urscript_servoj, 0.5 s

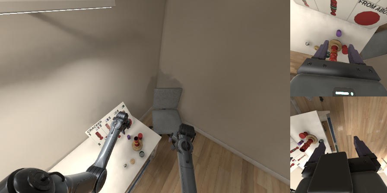R joints 31 -14 -29 71 15 -105 17, 541 21 320, 0 0 -100, 0 -100 0, 94. L joints 6 2 27 89 -9 -96 -102, 430 430 199, -1 0 -100, 99 12 -1, 62. Torso joints 771. Base. Camera 224 50 1027, 55 43 -71, 62 -78 0
servoj([0.5361, -0.2405, -0.5051, 1.2420, 0.2682, -1.8301, 0.2918]) # right
rq_move(0) # right
servoj([0.1106, 0.0413, 0.4759, 1.5562, -0.1484, -1.6792, -1.7788]) # left
rq_move(86) # left
set_torso([0.771])
set_base([0.000, 0.000, 0.0000])

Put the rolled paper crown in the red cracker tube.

servoj([0.1155, 0.0370, 0.4880, 1.5349, -0.2069, -1.6602, -1.8556]) # left
